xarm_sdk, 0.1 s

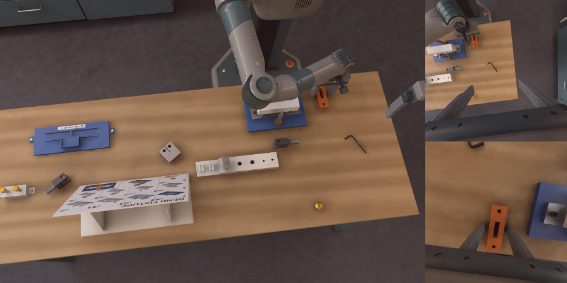R 393 128 15, 0 0 -100, -2 -100 0, 62. L 644 250 376, 0 0 -100, 0 100 0, 128. Base. Camera 1017 -410 1413, -32 4 -95, 12 99 0
right.set_servo_cartesian([393.3, 128.3, 15.0, -179.7, 0.1, -0.9])
right.set_gripper_position(412)
left.set_servo_cartesian([644.2, 249.9, 376.1, -180.0, -0.1, 180.0])
left.set_gripper_position(850)
base.move(0.0, 0.0, 0.0)

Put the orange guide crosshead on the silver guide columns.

right.set_servo_cartesian([393.2, 128.2, 14.9, -179.7, 0.1, -0.9])
left.set_servo_cartesian([644.1, 250.1, 376.1, -180.0, -0.2, 180.0])
base.move(0.2, -0.2, 0.0)
